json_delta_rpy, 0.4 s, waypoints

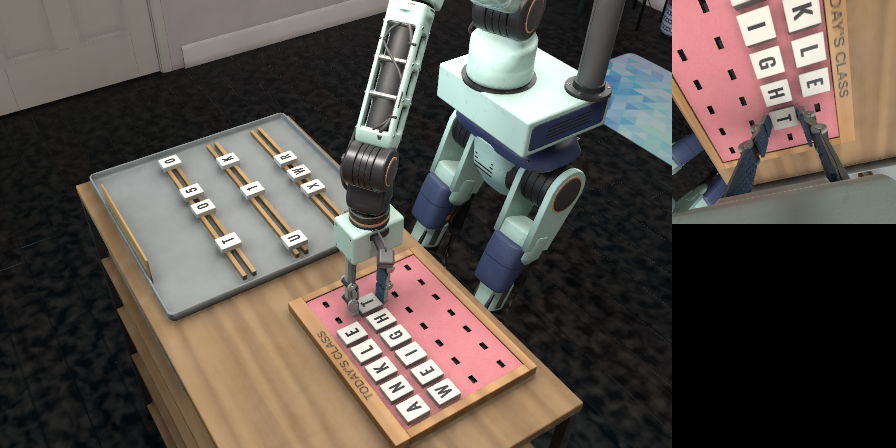R 497 237 43, 0 0 -100, 100 0 0, 47. Base. Camera 976 943 957, -38 -65 -66, -85 52 -1

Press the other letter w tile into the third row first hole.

{"arm": {"position": {"x": -4.5, "y": -22.7, "z": 26.7}, "rotation": {"roll": 0.0, "pitch": -0.1, "yaw": 0.0}, "grip": 0.42}, "base": {"forward": -0.1, "left": 0.0, "turn_left": 0.0}}
